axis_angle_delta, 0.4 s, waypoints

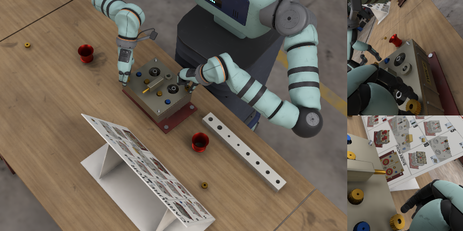R 461 -99 923, 0 0 -100, 89 46 0, 20, tips 12 16 104, 13 62 105, 5 36 62. L 354 68 924, 0 0 -100, -29 96 0, 4, tips 5 -26 105, 22 -47 106, 5 -38 57. Base. Camera 1057 512 2143, -42 -29 -86, -65 76 6

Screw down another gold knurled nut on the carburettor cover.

right gripper: 2.1; thumb: 0.0 0.0 0.0; index: 0.0 0.0 0.0; middle: 0.0 0.0 0.0
left position: 0.0 0.0 0.0; gripper: 0.5; thumb: -0.6 0.1 -0.1; index: 0.5 -0.1 0.0; middle: 0.0 0.0 0.0
base: 0.0 0.0 0.0
